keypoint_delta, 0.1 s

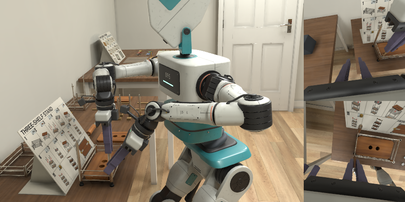R -187 567 1173, 0 100 0, 11 0 99, 11. L -163 556 1012, -64 77 7, 10 0 99, 32. Base. Camera 729, -1 31 95, 100 4 0

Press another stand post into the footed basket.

R500505500501500511499500489 L500500500 B500500500
